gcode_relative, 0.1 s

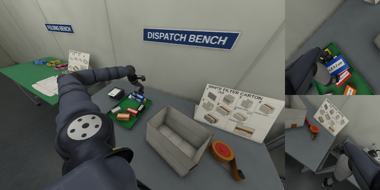R 359 -396 1129, 0 0 -100, 87 50 0, 96, tips 15 -12 123, 21 105 124, 4 107 125, -12 106 121, -28 104 102. L 418 536 939, -31 -17 -93, -92 -20 34, 42, tips 16 -18 124, 20 -75 126, 4 -75 125, -13 -74 121, -28 -71 109. Base. Head 53 39. Camera 102 68 1419, 47 61 -63, 79 -61 0

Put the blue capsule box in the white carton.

T2 G91 G1 X0.1 Y-8.3 Z7.8 A0.0 B0.1 C-4.1 S27.6
